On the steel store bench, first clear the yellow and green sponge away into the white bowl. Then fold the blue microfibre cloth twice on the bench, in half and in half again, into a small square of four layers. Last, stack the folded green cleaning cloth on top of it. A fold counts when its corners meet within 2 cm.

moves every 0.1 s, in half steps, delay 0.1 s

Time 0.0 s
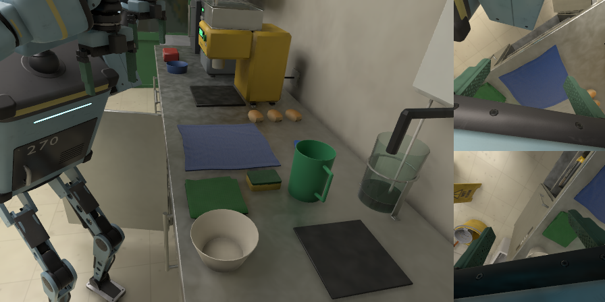C532 R437568420501600500551499586110e393541363 L441560499501600500551500586110e410533564

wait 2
L504500503498498501500
L511500508496496500500
L516500514493492499500
L523500518490488498500
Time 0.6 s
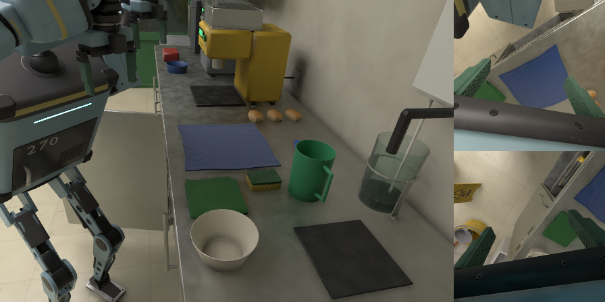C532 R437568420501600500551499586110e393541363 L442560500501600498549502587110e410534565

L529500521487486500500
L536504526485484501500
L543508532483482502500
L550510535481480503500
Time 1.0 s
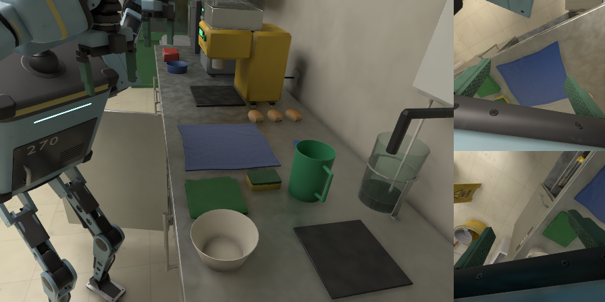C532 R437568420501600501551499586110e393541363 L449561505501599488539511591110e413540571

L555516537481478503500
L560524537479476504500
L563532535479476507500
L568540532480474510500
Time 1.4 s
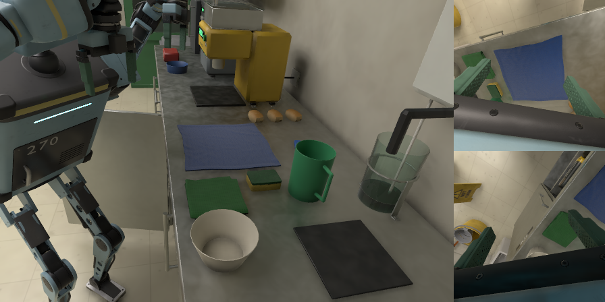C532 R437568420501600501551499586110e393541363 L459565512501597475525524594110e419552578

L573548527481474512500e544570520
L575556519484476513500e555576514
L579566509486478516500e561574504
L579574495489478517500e565574495
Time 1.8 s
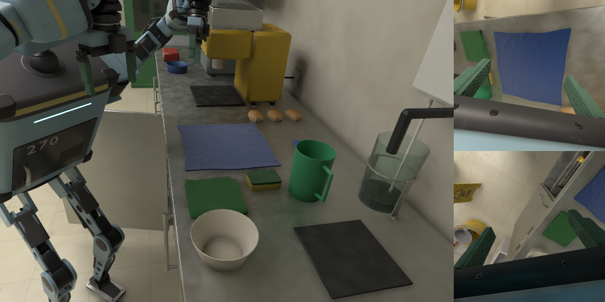C532 R437568420501600500551499586110e393541363 L477577518498591460502540591110e428567583

L577578483491480518500e569578489
L576582468494482519500e574572477
L573584453499486516500e577562467
L568584440504488516500e580562454
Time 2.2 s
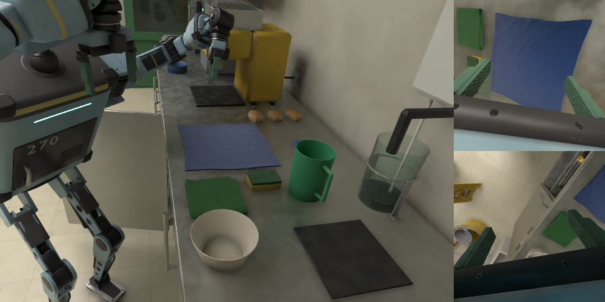C532 R437568420501600500551499586110e393541363 L493594513491588453483545588110e443583580

Re501498502 L562576429508490512500e580550445
L559570422511494508500e578538437
L555558415514496502500e574528430
L550552411517496498500e570520423
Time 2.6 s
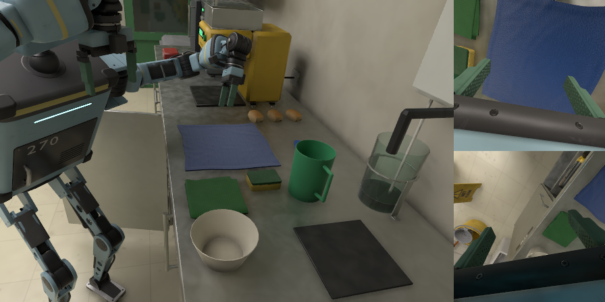C532 R437568420501600500551499586110e393541363 L506610497486590459475537589110e461594568

L545542409520496494500e566508418
L540534407520498492500e560502415
L533526408521498489500e552494414
L530518410521498484500e545488413
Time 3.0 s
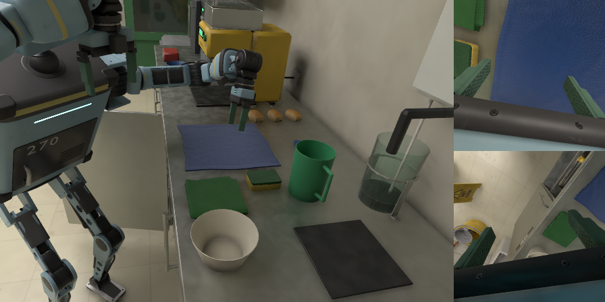C532 R437568420501600500551499586110e393541363 L515619477491596472475525593110e475597550

L526512412522498482500e537486415
L524506416521500480500e531478416
L520500422519500476500e526472419
L518494430518498475500e519470425
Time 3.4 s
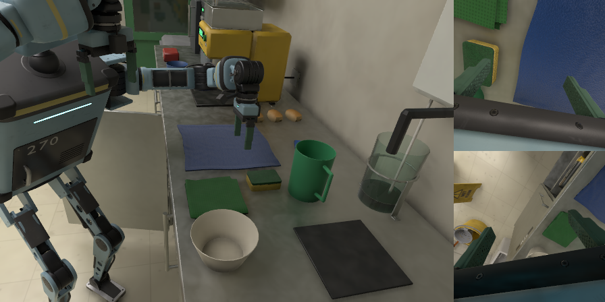C532 R437568420501600500551499586110e393541363 L521621458504599488476513596110e483594531

L514490436517498476500e513472430
L513484442517498476500e508474433
L513482446515498477500e504472442
L509486452513500477500e502474447
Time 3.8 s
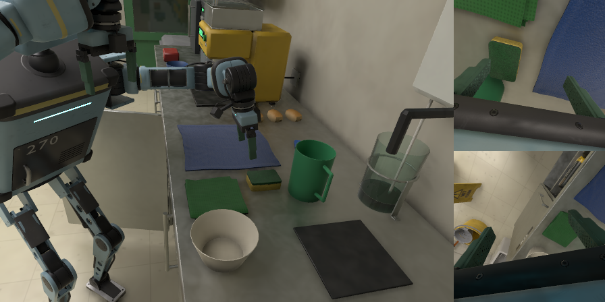C532 R437568420501600500551499586110e393541363 L524618444522597501476505597110e486588516

L508484460510500479500e500478453
L507480465507500483500e499476462
L504486473506498486500
L503490480505498488500
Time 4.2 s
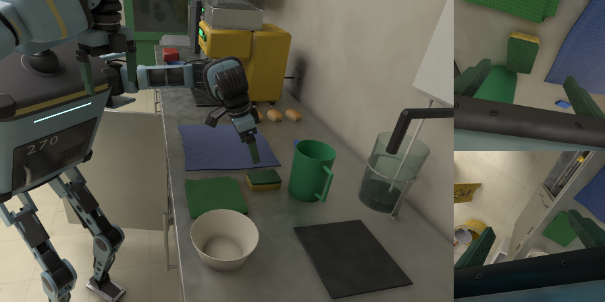C532 R437568420501600500551499586110e393541363 L525615436536593508476501597110e486582506

L502488486504500491500
L501496493
hold
L500500500
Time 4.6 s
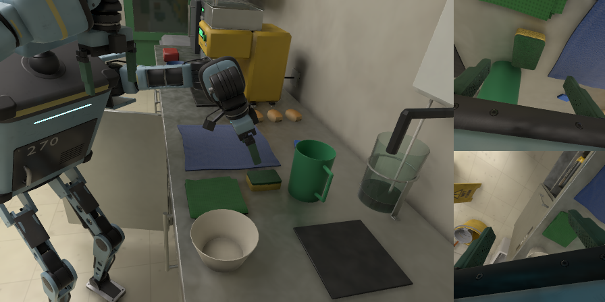C532 R437568420501600500551499586110e393541363 L525613433541591510476500597110e486580501

hold
hold
L521534505499500498489
L542570507499500498478
L552588509
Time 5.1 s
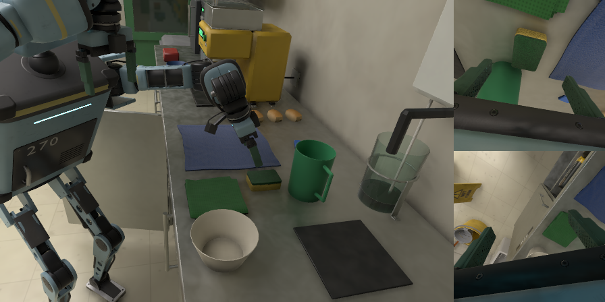C532 R437568420501600500551499586110e393541363 L528618434541591510476500597099e486582502

L548582509
L533570508
L522554504
L517546502
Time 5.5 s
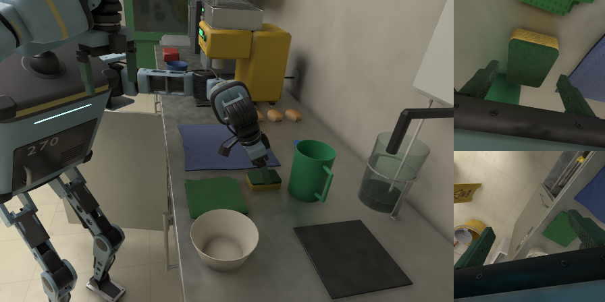C532 R437568420501600500551499586110e393542363 L537634435541591510476500597088e487590502

L513544502
L508528503
L503508501
hold
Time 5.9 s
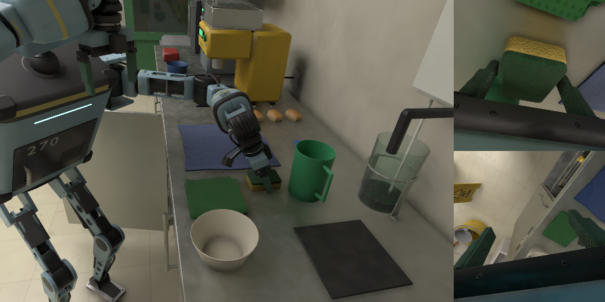C532 R437568420501600500551499586110e393542363 L539641436541591510476500597088e487594502

L497500499500500500478
L500500500
hold
hold
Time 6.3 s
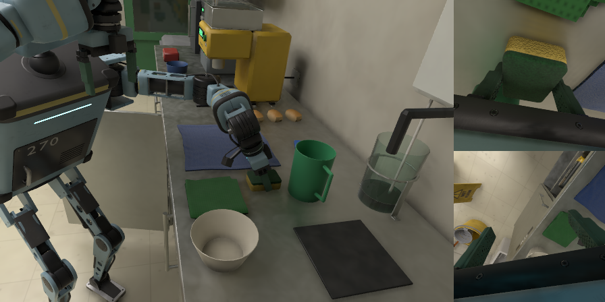C532 R437568420501600500551499586110e393542363 L539641436541591510476500597067e487594502

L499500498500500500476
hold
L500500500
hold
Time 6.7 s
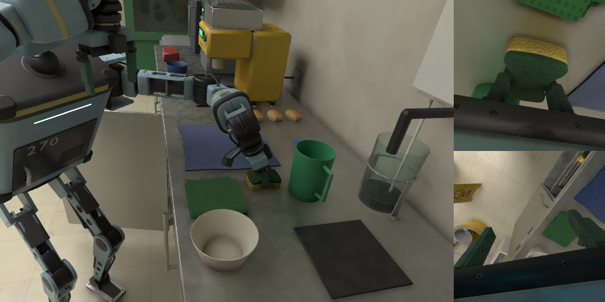C532 R437568420501600500551499586110e393542363 L539641436541591510476500597046e487594502

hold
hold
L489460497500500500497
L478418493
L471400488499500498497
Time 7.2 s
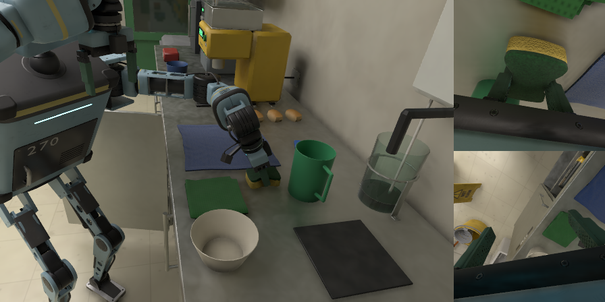C532 R438568420501600500551499586110e393542363 L538635435541591510476500597049e487593502

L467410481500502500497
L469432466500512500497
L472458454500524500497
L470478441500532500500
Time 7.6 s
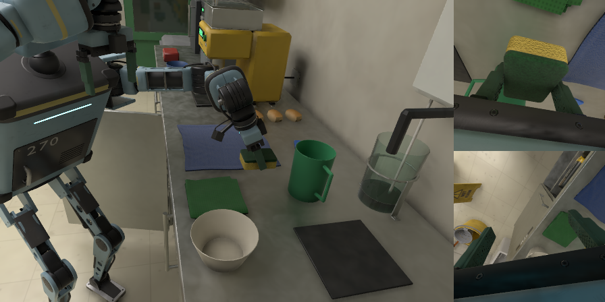C532 R437568420501600500551499586110e393541363 L532619431542590508480501598063e486584500

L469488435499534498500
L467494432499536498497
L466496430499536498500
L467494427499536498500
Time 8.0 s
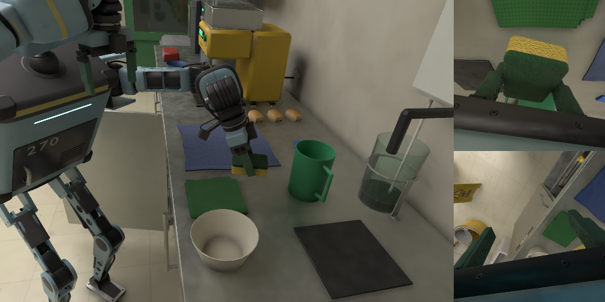C532 R437568420501600500551499586110e393542363 L524616416543590496508501600065e485582494

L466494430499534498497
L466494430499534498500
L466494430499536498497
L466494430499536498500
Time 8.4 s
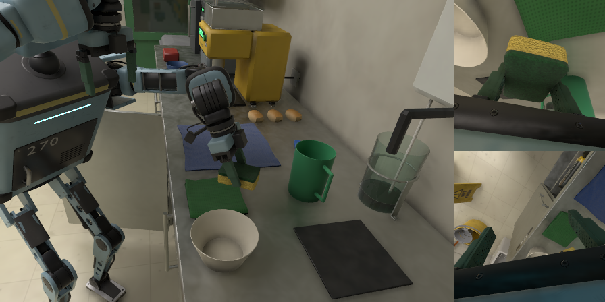C532 R437568420501600500551499586110e393542363 L516615401542590485534500594059e483582485

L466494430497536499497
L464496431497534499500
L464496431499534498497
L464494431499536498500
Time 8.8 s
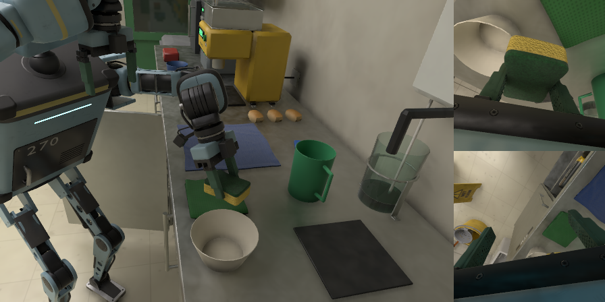C532 R437568420501600500551499586110e393542363 L509614386537589474557500582056e480581477

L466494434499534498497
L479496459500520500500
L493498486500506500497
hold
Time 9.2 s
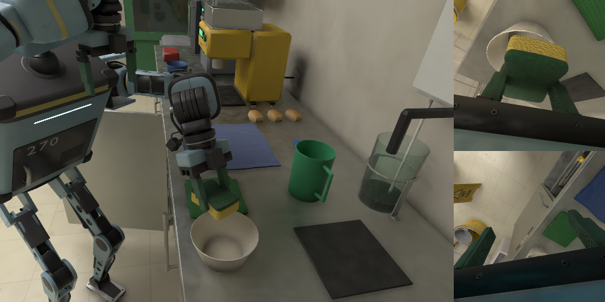C532 R437568419501600500551499586110e393542363 L503613375532589468572500570054e476581468

L501500502499500498497
hold
L500502500500500500497
hold
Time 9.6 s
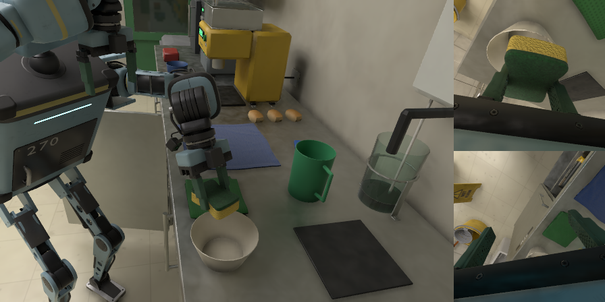C532 R437568420501600500551499586110e393542363 L503613375532589467572499570052e476581468

L500500500500500500497
L504504495
L520526474500500500497
L534552457
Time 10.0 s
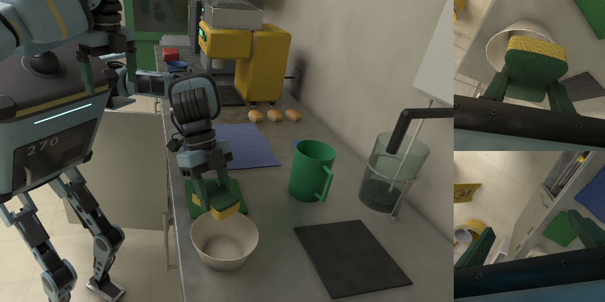C532 R437568420501600500551499586110e393542363 L504614374532589467572499570051e476581468

L530566462500500500497
L518568477
L509564491498500501497
L503560496
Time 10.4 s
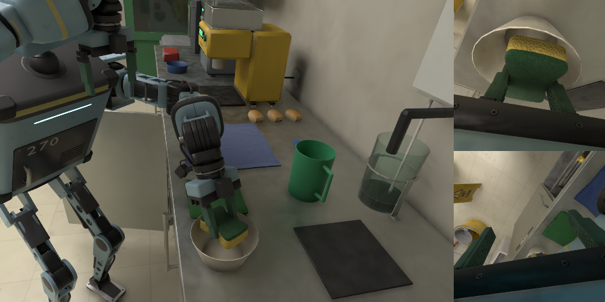C532 R437568420501600500551499586110e393542363 L509627367532589468572500570049e472587460

L502550499499500498497
L500538500499500498525
L501520502
L500506500
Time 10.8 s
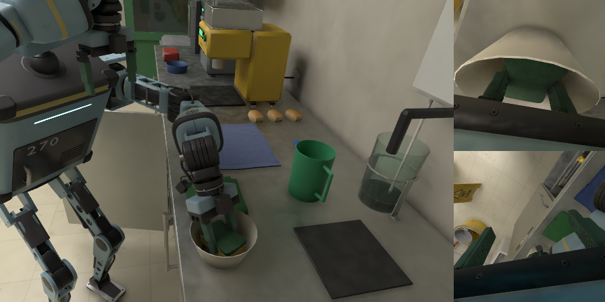C532 R437568420501600500551499586110e393542363 L509637367532589467572500569060e473593460

hold
hold
hold
L498472501
L499440503
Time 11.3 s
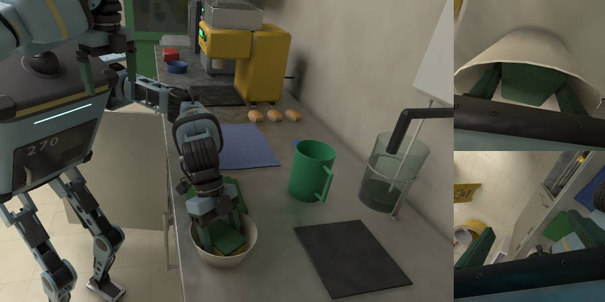C532 R437568420501600500551499586110e393542363 L509637367532589467572500569074e473594460

L494414505
L489406514501498502497
L498414535501494502500
L512434557502488504494
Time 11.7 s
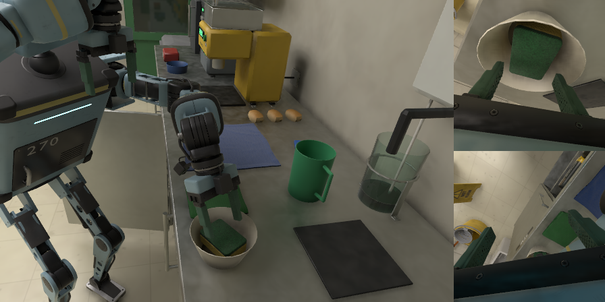C532 R437568420501600500551499586110e393542363 L508624368532589467572500570074e473585461

L531470581503478505500
R504504503499498498490 L543496592503472505496
R522528511500488491500 L549514599504470507500
R541552522500476482486 L549516599502470508495
